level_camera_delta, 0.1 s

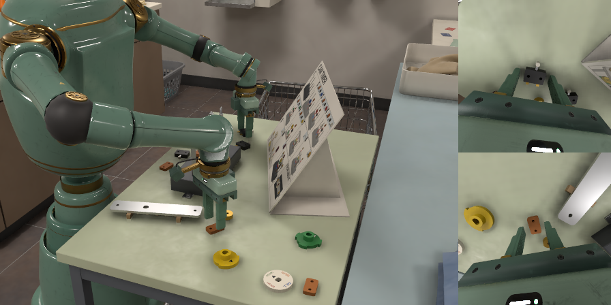R -30 630 942, 0 100 0, -55 0 83, 40. L 55 646 1481, 0 100 0, 35 0 -94, 57. Base. Camera 662, 0 44 90, 100 0 0

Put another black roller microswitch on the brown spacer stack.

L500501500500500500471 B500500500
